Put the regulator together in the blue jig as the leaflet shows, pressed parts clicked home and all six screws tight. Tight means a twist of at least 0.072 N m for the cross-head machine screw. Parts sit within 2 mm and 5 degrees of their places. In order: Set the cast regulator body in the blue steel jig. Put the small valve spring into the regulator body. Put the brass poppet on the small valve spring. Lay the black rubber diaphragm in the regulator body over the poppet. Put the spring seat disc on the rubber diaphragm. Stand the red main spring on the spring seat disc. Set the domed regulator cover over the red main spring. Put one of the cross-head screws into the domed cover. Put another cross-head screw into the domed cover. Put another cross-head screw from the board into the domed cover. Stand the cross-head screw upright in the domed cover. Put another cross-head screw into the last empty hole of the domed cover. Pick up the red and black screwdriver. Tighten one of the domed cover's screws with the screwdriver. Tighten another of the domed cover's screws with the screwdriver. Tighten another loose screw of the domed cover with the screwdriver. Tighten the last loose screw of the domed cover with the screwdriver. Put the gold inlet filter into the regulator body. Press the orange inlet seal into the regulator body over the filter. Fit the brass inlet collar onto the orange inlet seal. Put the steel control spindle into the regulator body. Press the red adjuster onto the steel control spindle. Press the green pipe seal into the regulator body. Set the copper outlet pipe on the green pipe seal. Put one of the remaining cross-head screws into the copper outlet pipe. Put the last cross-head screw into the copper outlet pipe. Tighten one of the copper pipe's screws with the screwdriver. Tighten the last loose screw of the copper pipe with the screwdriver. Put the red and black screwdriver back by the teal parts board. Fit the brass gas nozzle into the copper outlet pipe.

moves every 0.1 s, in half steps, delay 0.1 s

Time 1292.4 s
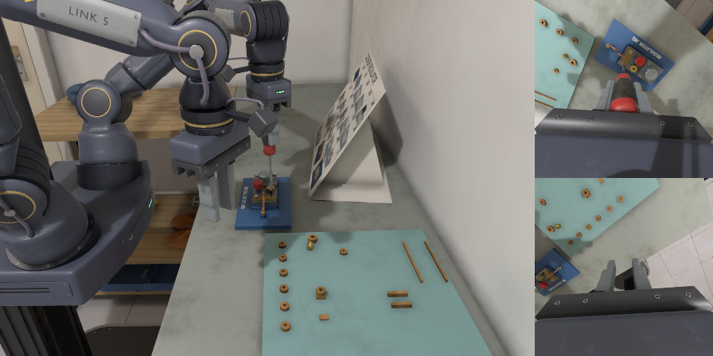C528 R478586369500600500449500414026e404500366 L496589442500600500468500595029e460532512

L497502500500626500500
L497500500500620500500e520532503
L497496500500576500500
L499490501500524500500
L497490503500460500500
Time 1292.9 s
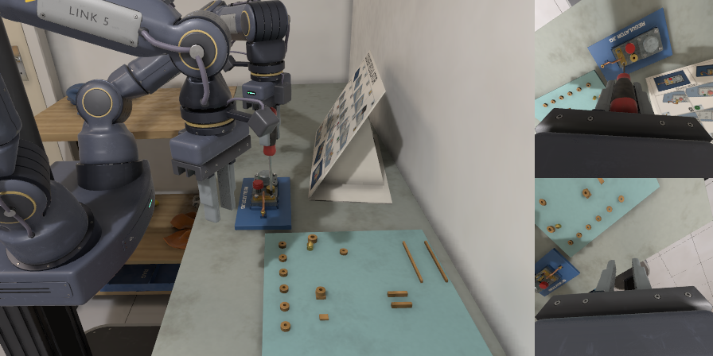C528 R478586369500600500449500414026e404500366 L496589442500600500553500585029e464539513

L497494503500410500500
L497498503500386500500e484474496
L497498503500382500500
L497498503500378500500
L496496501500378500500e483474494
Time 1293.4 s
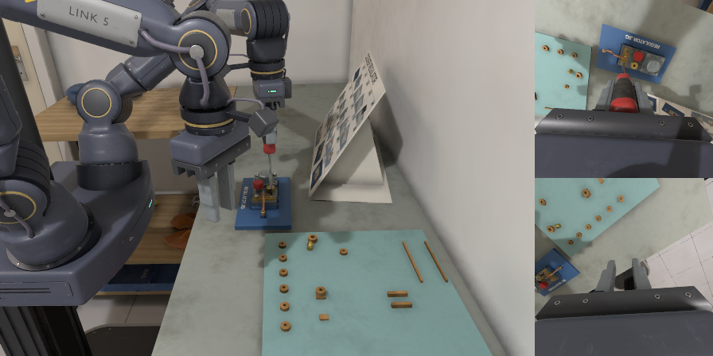C528 R478586369500600500449500414026e404500366 L496588442500600500473500596029e461534512

L496498501499380499500
L496498501500380500500
L496498501500378500500
L496498499500380500500e483478489
L496498501500378500500
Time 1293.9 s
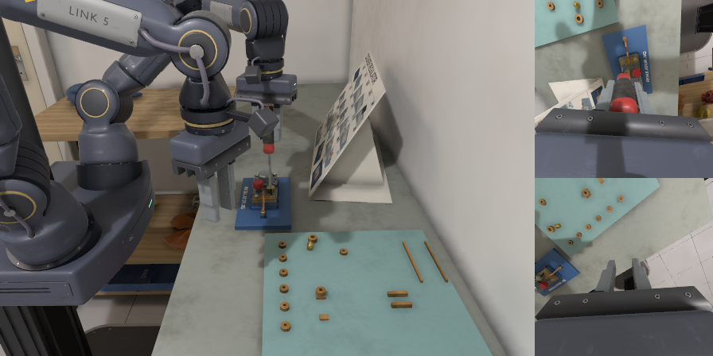C528 R478586369500600500449500414026e404500366 L495588442500600500403500523029e456526510

L497498500500380500500
L497496500500378500500e483476486
L496498499499380499500
L497498500499378499500
L497498500500378500500
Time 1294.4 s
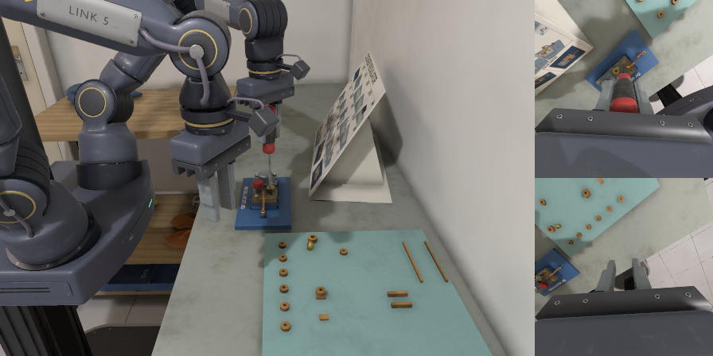C528 R478586369500600500449500414026e404500366 L495588442500600500433500425029e451520506

L499498499500380500500e486486483
L499498499500380500500
L499498499500378500500
L499498499499380499500
L500498500499378499500
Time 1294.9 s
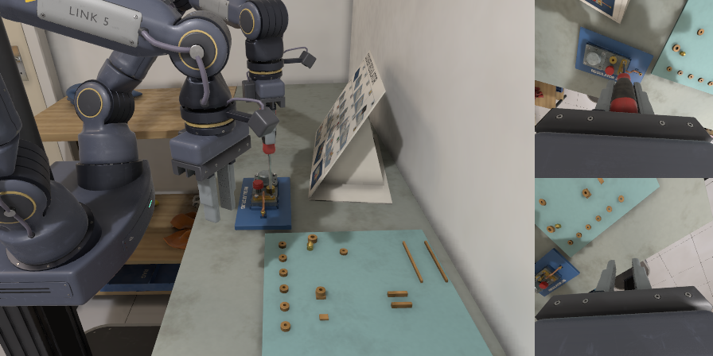C528 R478586369500600500449500414026e404500366 L495588441500600500543500410029e445514500

L499500501500386500500e490490484
L500504500500426500500
L499508501500470500500
L499506501
hold
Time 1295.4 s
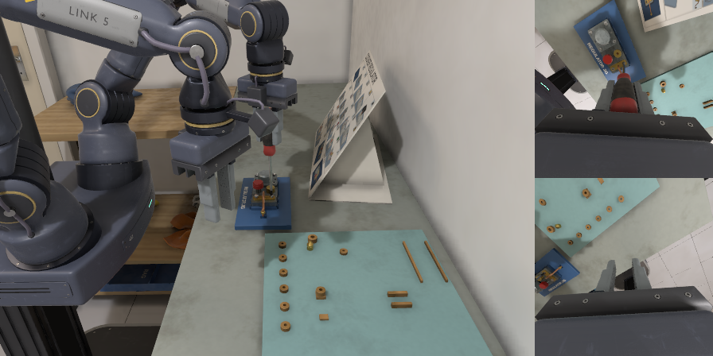C528 R478586369500600500449500414026e404500366 L496589441500600500584500445029e444513498

L497502500500500500500
hold
hold
L497502503500548500500
L496502504500596500500
L496502504500620500500
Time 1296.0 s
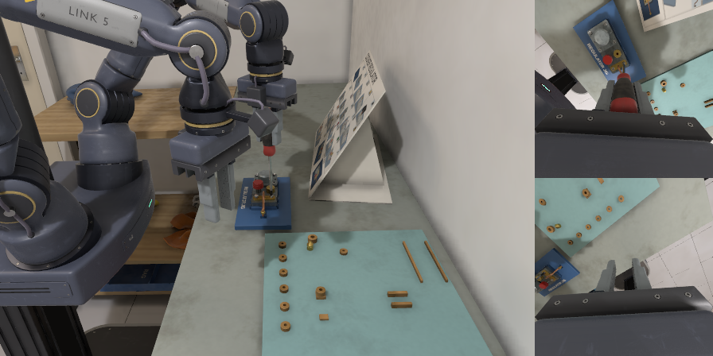C528 R478586369500600500449500414026e404500366 L495589441500600500577500436029e444513498

L496502504500622500500e520520523
L497502503500624500500
L499502504501622501500
L499502504501622501500
L499502504500622500500e524524521
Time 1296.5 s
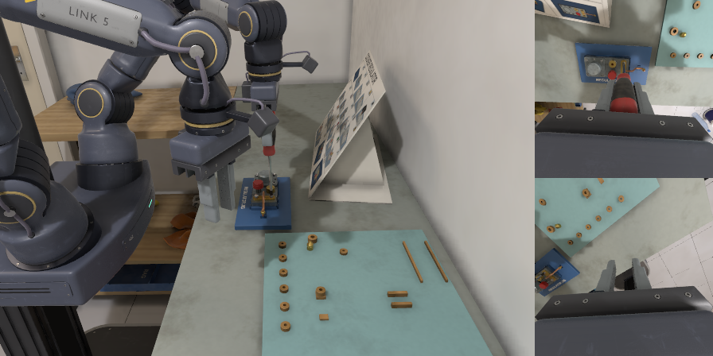C528 R478586369500600500449500414026e404500366 L495589442501600500483500402029e448517503

L499502504500624500500
L500502503500622500500
L499502501501622501500
L499502501500624500500e524532516
L499502501500626500500
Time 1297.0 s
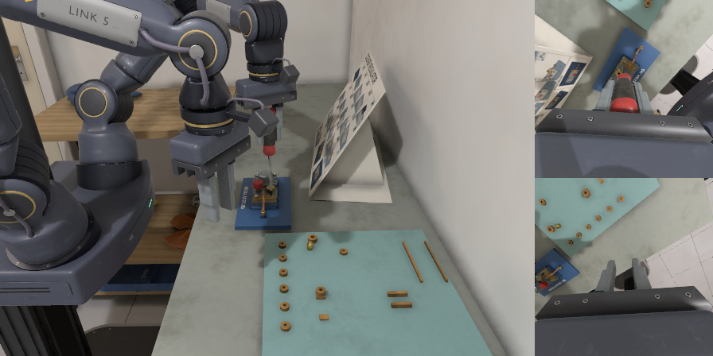C528 R478586369500600500449500414026e404500366 L495589442500600500406500467029e453522508

L500502503500622500500
L500502500500622500500
L500502500501622501500e525534512
L500502500501622501500
L499502501499622501500
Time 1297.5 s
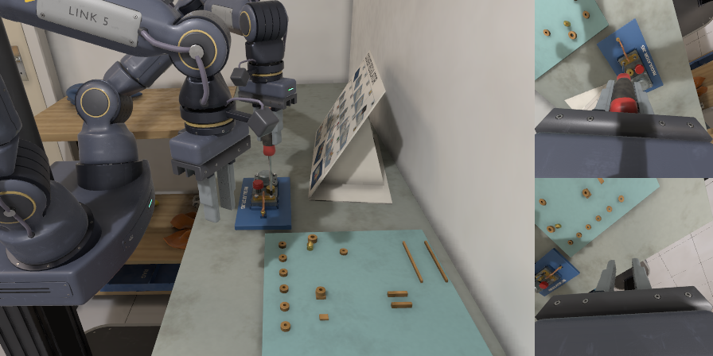C528 R478586369500600500449500414026e404500366 L496589442501600501434500575029e459531511

L499502501499622501500e520534509
L497502500500624500500
L499502499500624500500
L497500500500618500500e520532503
L499496501500576500500
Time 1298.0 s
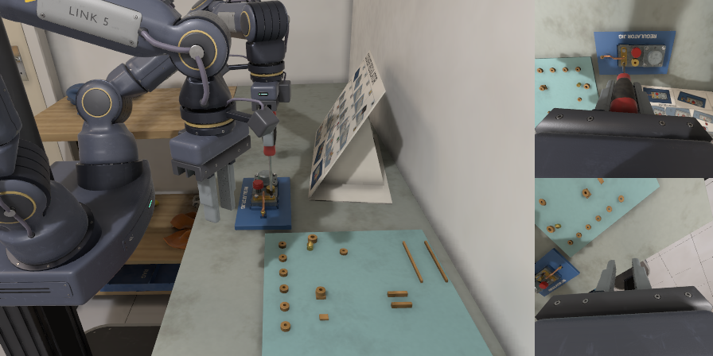C528 R478586369500600500449500414026e404500366 L496589442501600500524500597029e463537512

L499492501500522500500
L499490501500458500500
L497494503500410500500
L497496503500386500500e486476497
L497498503500382500500
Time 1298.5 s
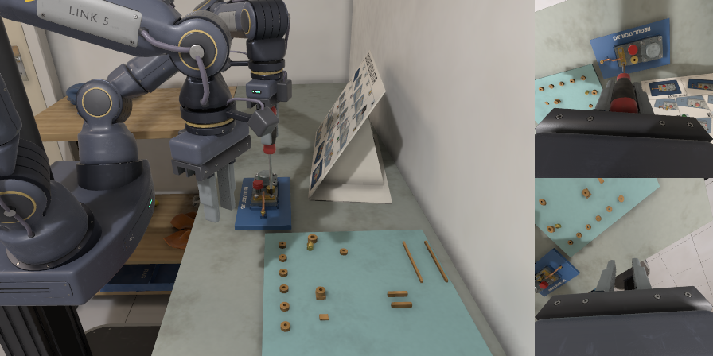C528 R478586369500600500449500414026e404500366 L496588442500600500525500597029e463536512

L499498501500378500500
L497498503500378500500e482472493
L496498501499378499500
L496498501499380499500
L496498501500378500500e483476491
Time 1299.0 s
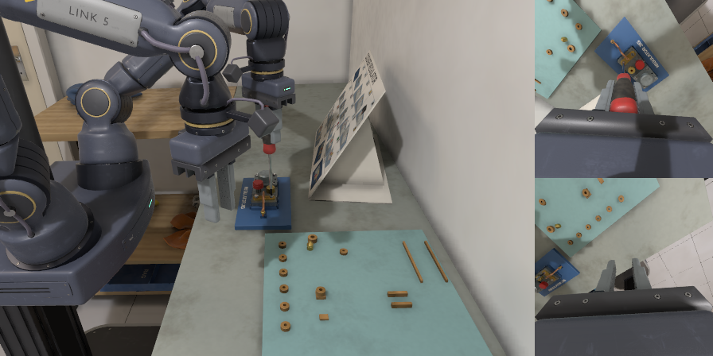C528 R478586369500600500449500414026e404500366 L496588442500600500421500561029e457528510

L496498501500380500500
L496498501500378500500
L496496499500380500500
L497498500500382500500e485480487
L497498500499382499500
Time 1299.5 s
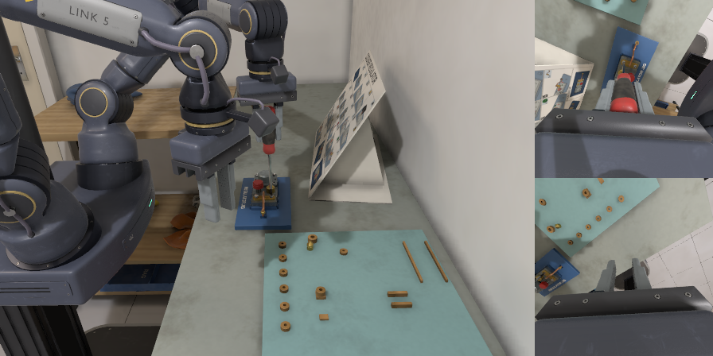C528 R478586369500600500449500414026e404500366 L495588442500600500405500469029e453522508

L497498500499380499500
L496496499500378500500
L497498500499380501500e486486483
L499498499499378499500
L500500500500380500500
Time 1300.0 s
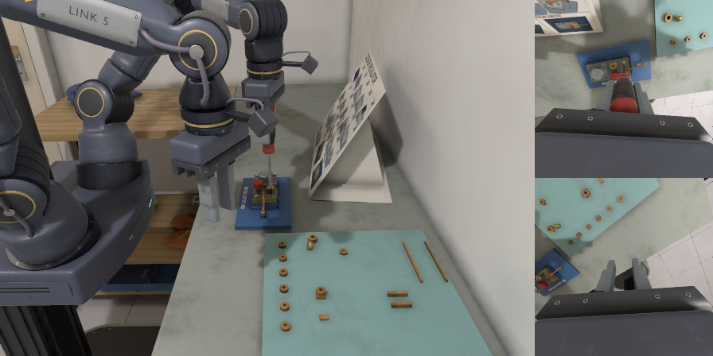C528 R478586369500600500449500414026e404500366 L495588442500600500481500402029e448517503

L499498499500380500500
L499498499500380500500e489486483
L499498501499388499500
L499504501499426499500
L499508501500470500500
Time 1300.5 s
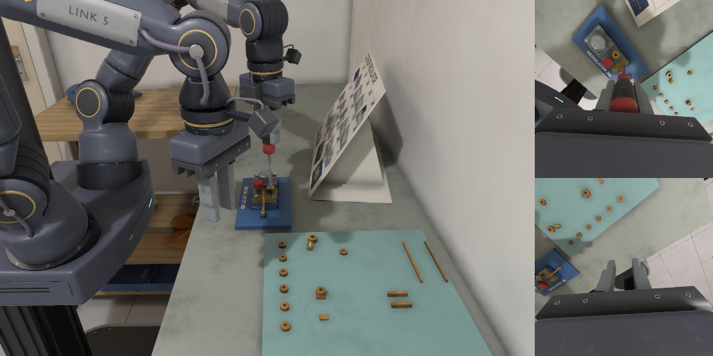C528 R478586369500600500449500414026e404500366 L495588441500600500576500434029e444513499

L497506500
hold
hold
L497502503500548500500
L497502503500596500500
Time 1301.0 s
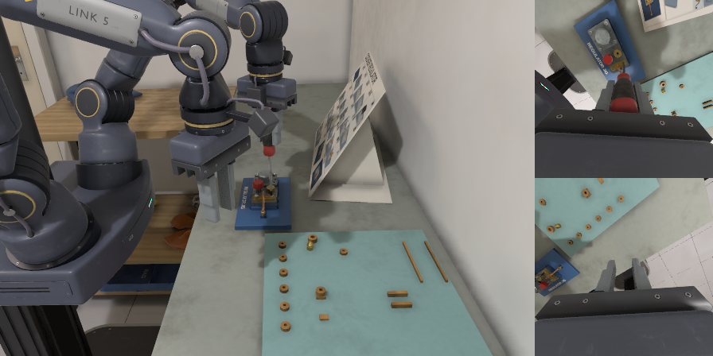C528 R478586369500600500449500414026e404500366 L495589441500600500582500443029e444513498

L497502503500618500500e520520523
L497502503500620500500
L497502503500624500500
L497502503500626500500
L497502503500622500500e522524520
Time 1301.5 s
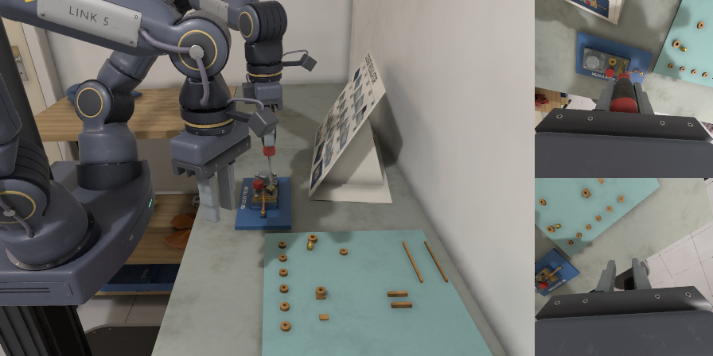C528 R478586369500600500449500414026e404500366 L495589442500600500504500400029e448516503

L499502504500622500500
L500502503500624500500
L500502503500624500500
L500502503501624501500e525530517
L500502503500624500500
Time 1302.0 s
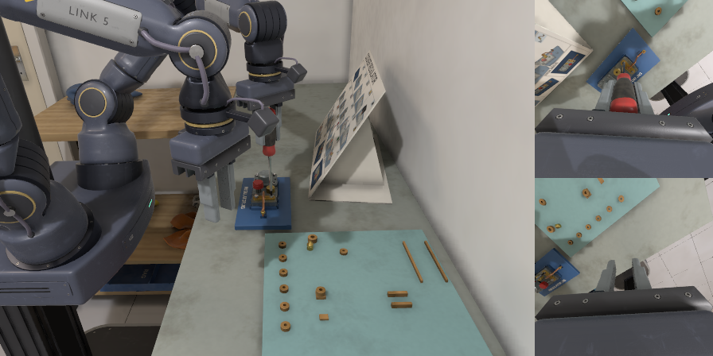C528 R478586369500600500449500414026e404500366 L495589442501600500414501448029e452521507

L500502503500624500500
L499502501500622500500e523532511
L500502500501622501500
L500502500501622501500
L499502501500620500500e524532510
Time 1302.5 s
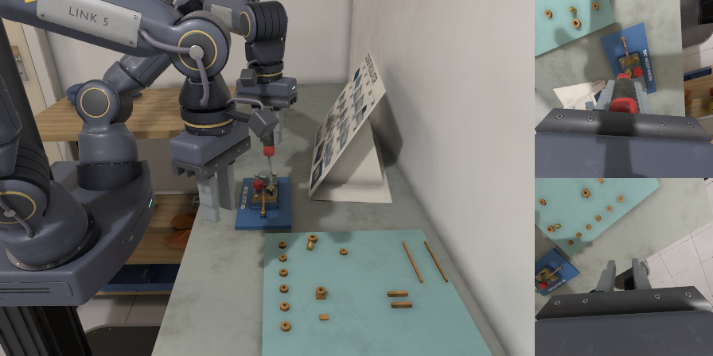C528 R478586369500600500449500414026e404500366 L496589442501600500414500552029e457529510

L499502501500622500500
L499502501499622501500
L500502500501624501500e521536504
L499502499501622501500
L497500500501614501500
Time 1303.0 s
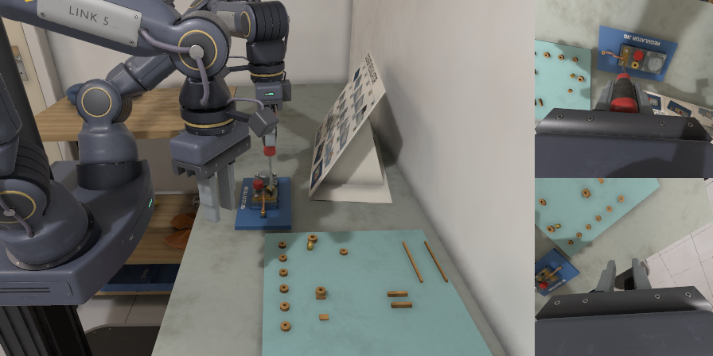C528 R478586369500600500449500414026e404500366 L496589442501600500503500600029e462536512

L499496501500576500500
L497492503499524501500
L497490503500458500500e497494497
L497494503500408500500e492482497
L499496501500386500500
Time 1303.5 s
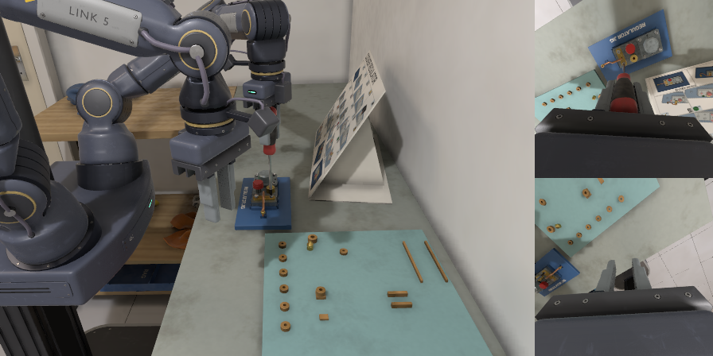C528 R478586369500600500449500414026e404500366 L496589442500600500543500590029e464538513

L499498501500382500500
L497498503500378500500e483474494
L496498504500380500500
L496498501500380500500
L496498501500380500500e482472490
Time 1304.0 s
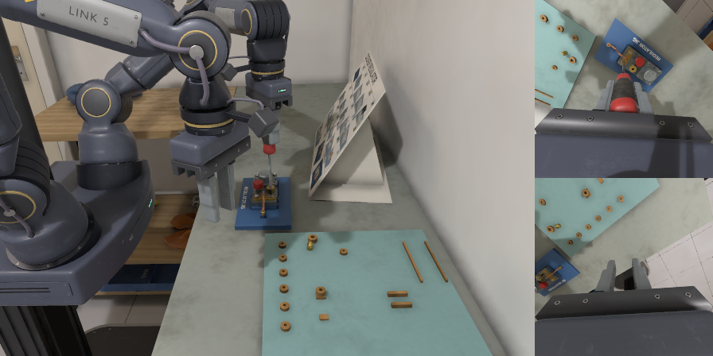C528 R478586369500600500449500414026e404500366 L496589442500600500444500583029e459531512

L496498501500378500500
L496498501500380500500e482476490
L496498501500378500500
L497498500500378500500
L497496500500380500500e483478486
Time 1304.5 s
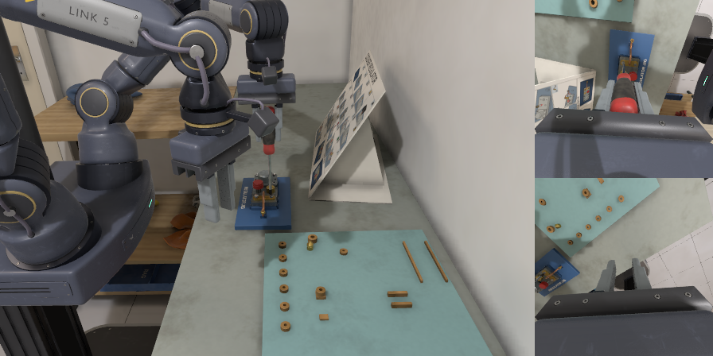C528 R478586369500600500449500414026e404500366 L495589442500600500400500490029e454524509

L496498499500380500500
L497498500500382500500
L497498500500378500500e483480483
L499498499500376500500
L499498499500378500500
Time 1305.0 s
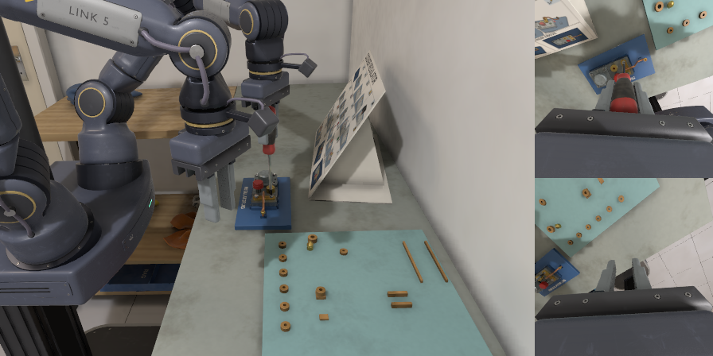C528 R478586369500600500449500414026e404500366 L495588442500600500460500408029e449518505

L499498499500380500500e485484481
L499498499500380497500
L500498500500378497500
L499498501500388500500
L499504501499426501500e497496491
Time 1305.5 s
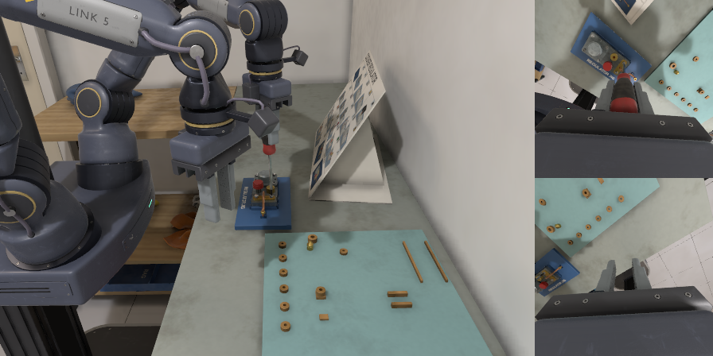C528 R478586369500600500449500414026e404500366 L495588441500600500562500421029e445513499

L499508501
hold
hold
L496502501501548499500
L496502501501594499500
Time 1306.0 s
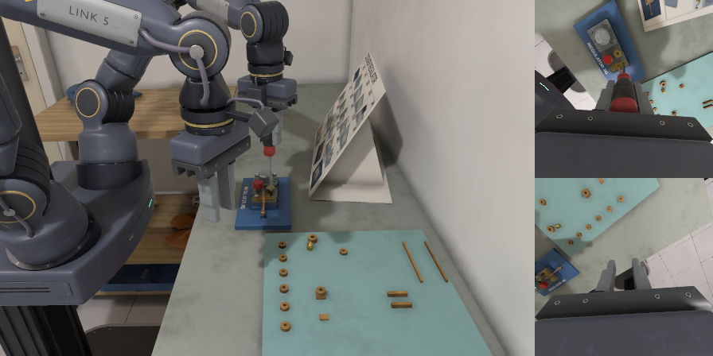C528 R478586369500600500449500414026e404500366 L496589441500600500584500445029e444513498

L497502503500618500500
L497502503501622501500e522522523
L497502503500622500500
L497502503500622500500
L499502504500622500500
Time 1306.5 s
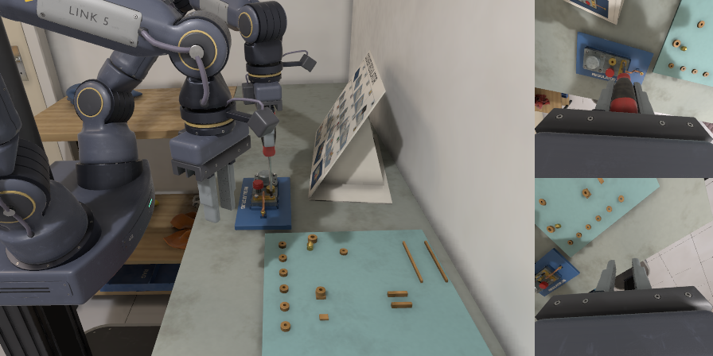C528 R478586369500600500449500414026e404500366 L495589442501600500494500400029e448517504

L499502501501624501500e524526519
L500502503501624501500
L500502503500624500500
L499502504499624501500
L500502503500622500500e522532517
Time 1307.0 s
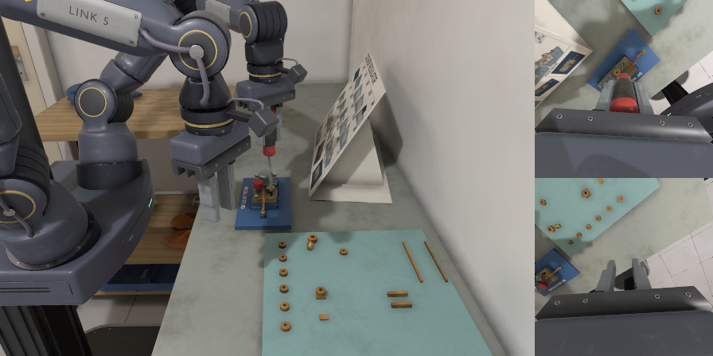C528 R478586369500600500449500414026e404500366 L495590442500600500414501449029e452522507

L499502501500624500500
L499502501501624501500
L500502500501624501500
L500502500501624501500e525534512
L499502501499622501500
